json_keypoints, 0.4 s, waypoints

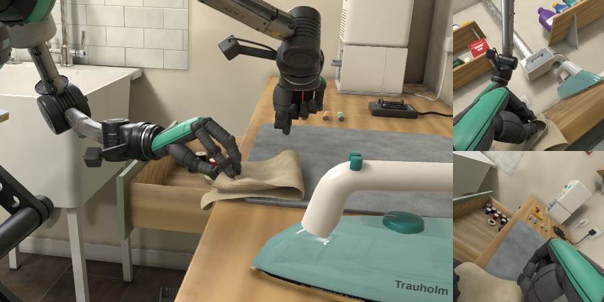R 596 113 245, 0 21 -98, 3 98 21, 0, tips 28 42 84, 17 52 121, 6 44 74, -10 40 67, -22 39 60. L 512 -3 206, 82 -26 -52, -49 15 -86, 0, tips 15 -38 125, 22 -50 126, 3 -50 127, -12 -47 121, -27 -49 110. Camera 607 -720 471, -13 94 -31, 99 15 3
{"right": {"points": [595.8, 88.5, 362.6, 595.3, 103.6, 243.1, 595.9, 123.2, 247.2], "thumb": [27.8, 42.0, 84.1], "index": [17.0, 52.2, 121.5], "middle": [6.1, 43.9, 74.3], "ring": [-10.0, 40.0, 66.5], "little": [-22.1, 38.8, 59.7]}, "left": {"points": [413.6, 27.5, 268.0, 506.7, -1.7, 197.4, 516.6, -4.7, 214.6], "thumb": [14.8, -37.8, 125.3], "index": [22.0, -50.5, 125.8], "middle": [3.0, -50.0, 126.8], "ring": [-12.4, -47.3, 121.2], "little": [-27.4, -48.9, 109.6]}}

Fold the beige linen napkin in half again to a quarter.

{"right": {"points": [594.6, 91.7, 340.7, 594.8, 106.8, 221.2, 595.5, 126.3, 225.3], "thumb": [24.8, 42.0, 82.1], "index": [13.0, 52.5, 120.7], "middle": [6.1, 43.8, 74.1], "ring": [-9.8, 39.8, 67.1], "little": [-22.1, 38.8, 59.6]}, "left": {"points": [413.6, 26.7, 267.9, 506.7, -2.3, 197.3, 516.6, -5.3, 214.5], "thumb": [16.8, -59.4, 116.7], "index": [19.9, -37.8, 120.5], "middle": [4.4, -41.1, 122.2], "ring": [-12.4, -47.1, 121.1], "little": [-27.8, -49.7, 109.5]}}
